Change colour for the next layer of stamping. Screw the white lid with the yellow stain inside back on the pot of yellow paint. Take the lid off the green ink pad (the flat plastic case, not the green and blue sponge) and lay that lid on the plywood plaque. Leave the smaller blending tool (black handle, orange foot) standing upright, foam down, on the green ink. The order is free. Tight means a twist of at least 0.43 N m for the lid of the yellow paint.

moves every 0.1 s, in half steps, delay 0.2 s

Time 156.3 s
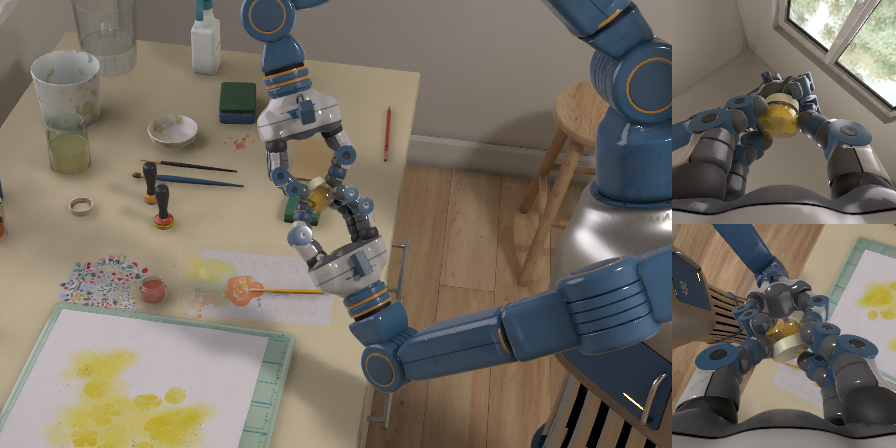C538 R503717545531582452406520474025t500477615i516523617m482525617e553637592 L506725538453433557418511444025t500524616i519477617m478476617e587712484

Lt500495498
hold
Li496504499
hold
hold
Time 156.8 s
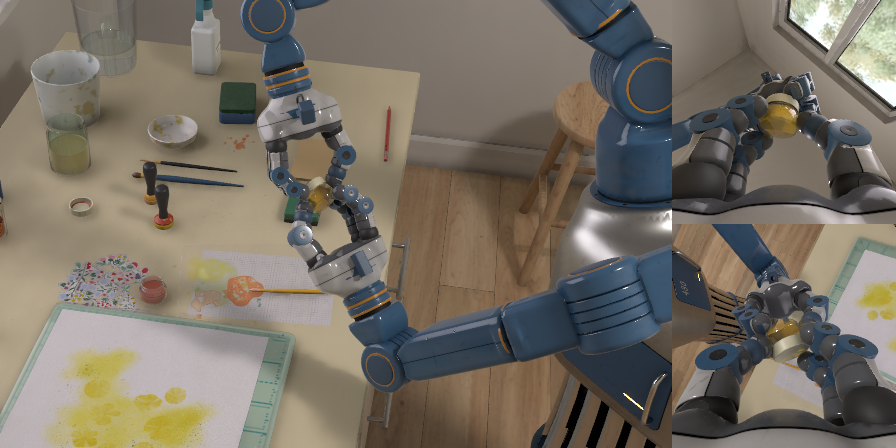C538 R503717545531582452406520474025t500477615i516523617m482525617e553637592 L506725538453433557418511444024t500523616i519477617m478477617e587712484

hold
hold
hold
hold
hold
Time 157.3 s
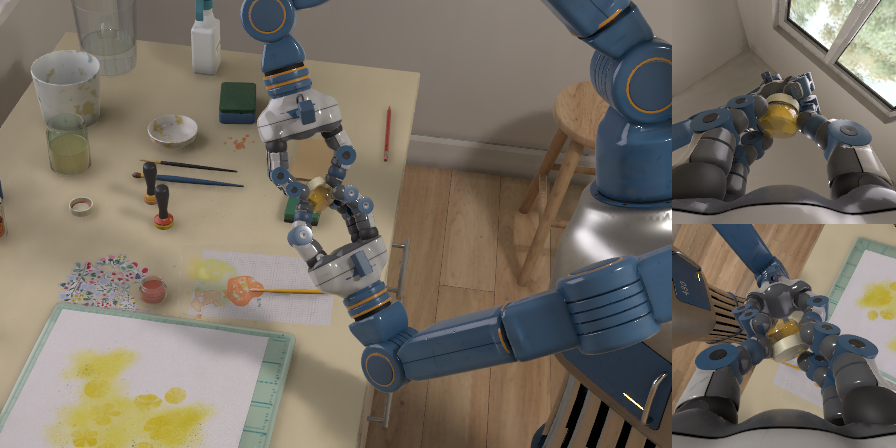C538 R503717545531582452406520474025t500477615i516523617m482525617e553637592 L506725538453433557418511444024t500523616i519477617m478477617e587712484

hold
hold
hold
hold
hold
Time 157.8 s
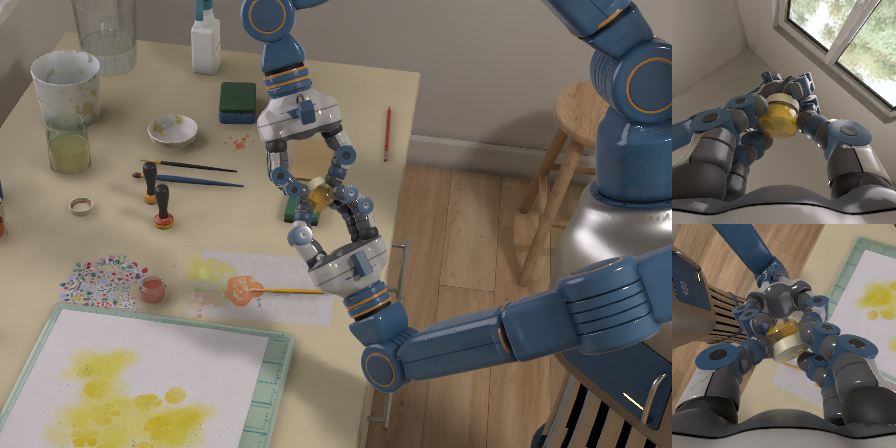C538 R503717545531582452406520474025t500477615i516523617m482525617e553637592 L506725538453433557418511444024t500523616i519477617m478477617e587712484

hold
hold
hold
R502498498
hold
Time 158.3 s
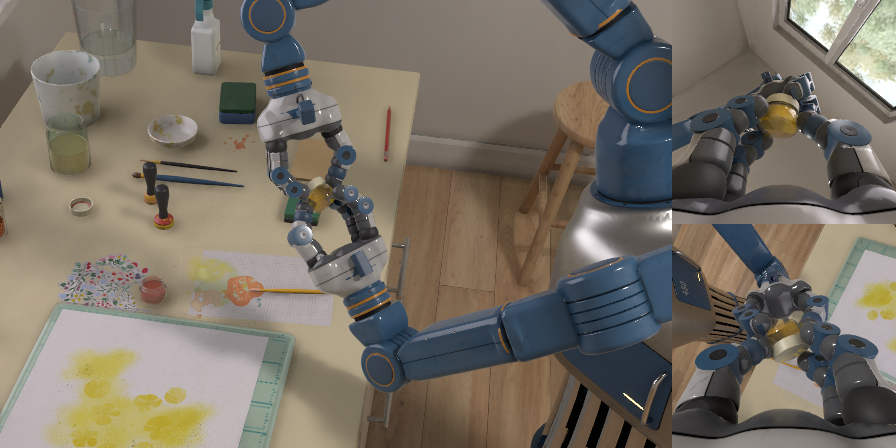C538 R503717545531582452406520474025t500477615i516523617m482525617e553637592 L506725538453433557418511444024t500523616i519477617m478477617e587712484

hold
R502500500
R500500500
hold
R500498500i498499500m504494498
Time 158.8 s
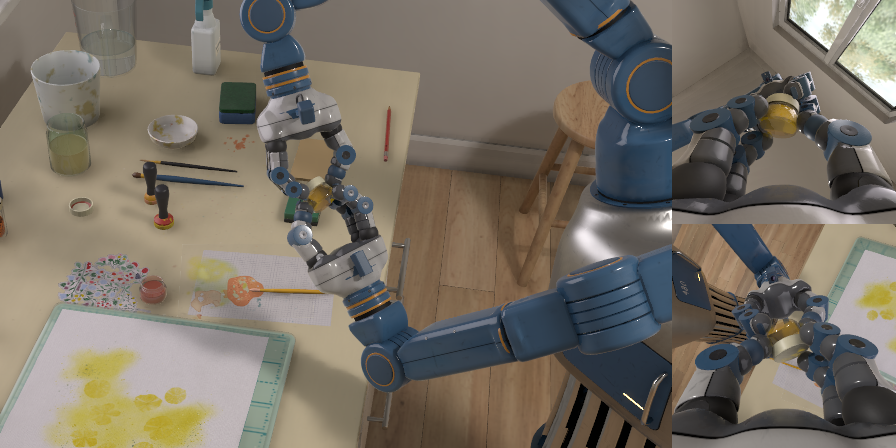C538 R503717545531582452406520473025t500477615i516523617m482525617e552637592 L506725538452433557418511444024t500523616i519477617m478477617e587712484

R500498500t500501500m504495499
hold
Rm504495498
hold
Rm504494497
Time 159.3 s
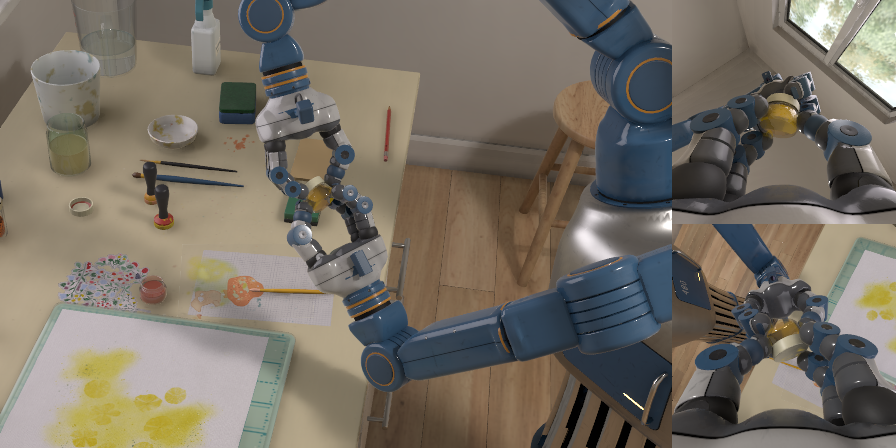C538 R503717545531582452406520473025t500477615i517523617m482525618e552638592 L506725539452434557418511444024t500523616i519477617m478477617e587712484

Rt500502499
hold
hold
hold
hold
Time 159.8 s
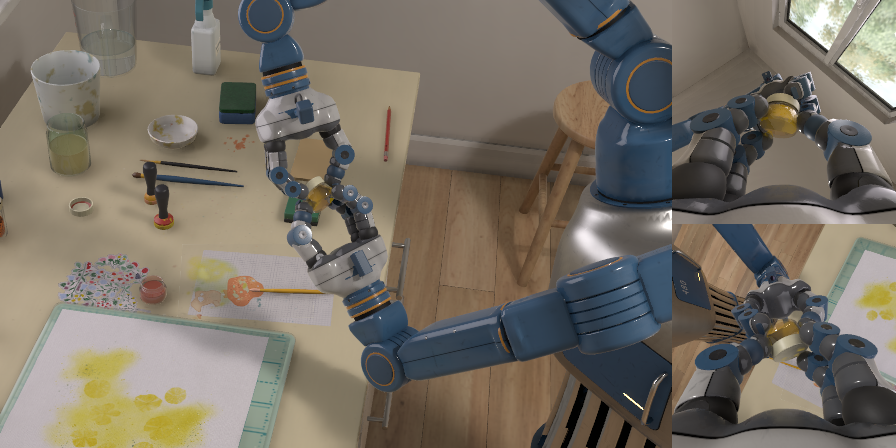C538 R503717545531582452406520473025t500477615i517523617m482525617e552638592 L506725539452434558418511444024t500523616i519477617m478477617e587712484

hold
hold
hold
hold
hold
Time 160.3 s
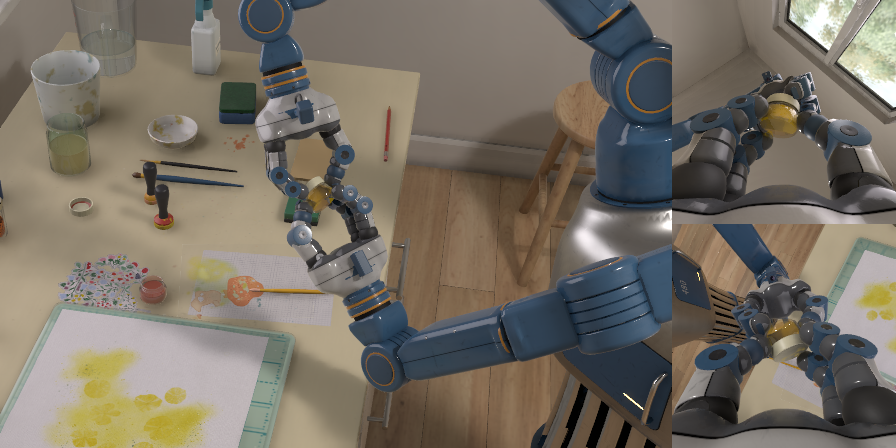C538 R503717545531582452406520473025t500477615i517523617m482525617e552638592 L506725539452434558418511444024t500523616i519477617m478477617e587712484

hold
hold
hold
hold
hold
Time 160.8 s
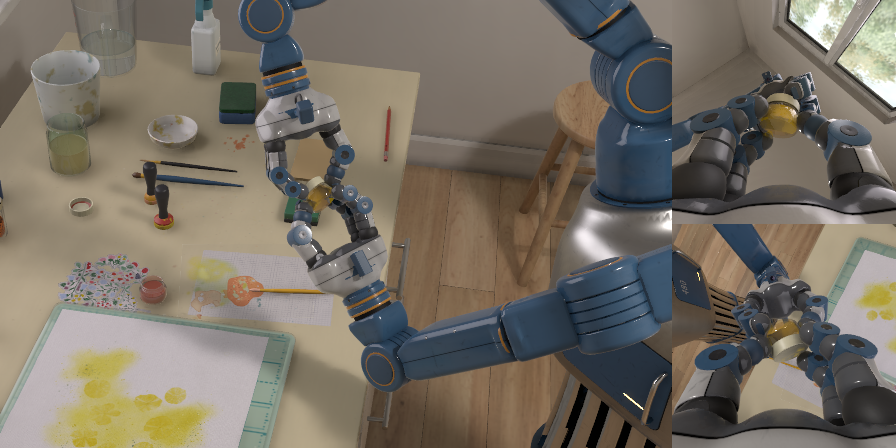C538 R503717545531582452406520473025t500477615i517523617m482525617e552638592 L506725539452434558418511444024t500523616i519477617m478477617e587712484

hold
hold
hold
hold
hold
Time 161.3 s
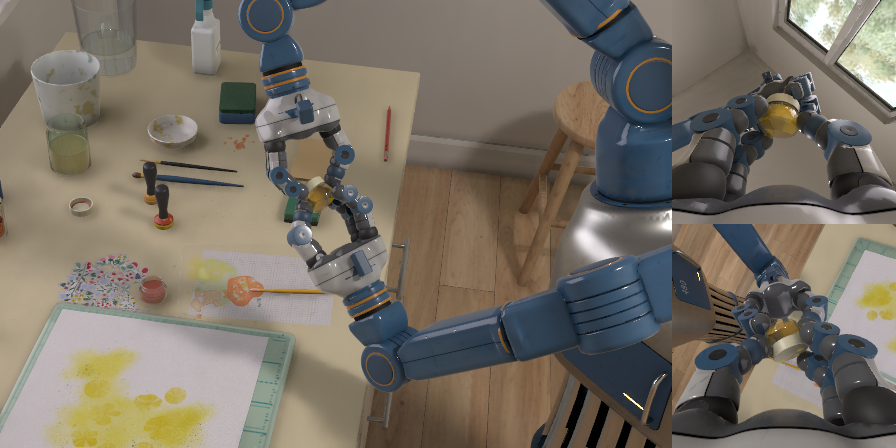C538 R503717545531582452406520473025t500477615i517523617m482525617e552638592 L506725539452434558418511444024t500523616i519477617m478477617e587712484

hold
hold
hold
hold
hold
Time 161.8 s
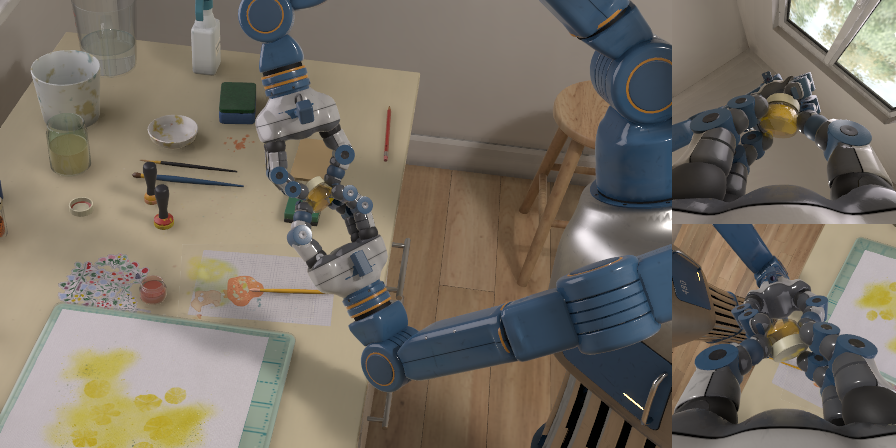C538 R503717545531582452406520473025t500477615i517523617m482525617e552638592 L506725539452434558418511444024t500523616i519477617m478477617e587712484

hold
R500500500
R500500502
R498500502
R499500504
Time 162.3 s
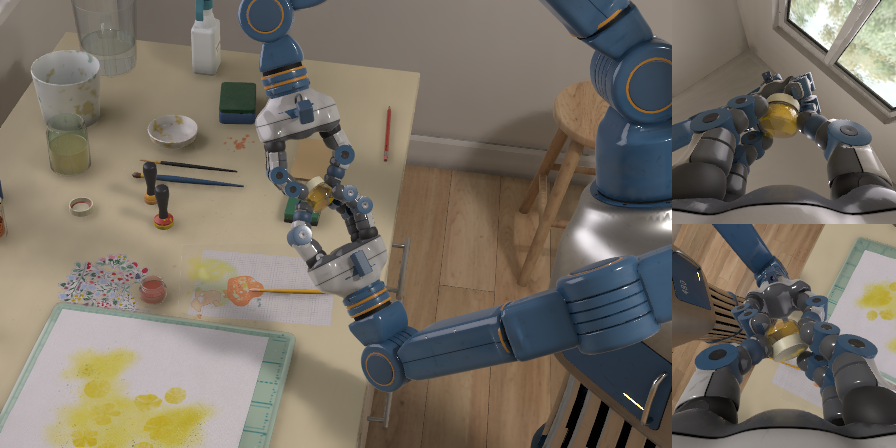C538 R503717545531582452406520473025t500477615i517523617m482525617e552638592 L506725539452434558418511444024t500523616i519477617m478477617e587712484

R499500504500500502500t500501499i498500500m504495498
hold
hold
Rt500502500
hold
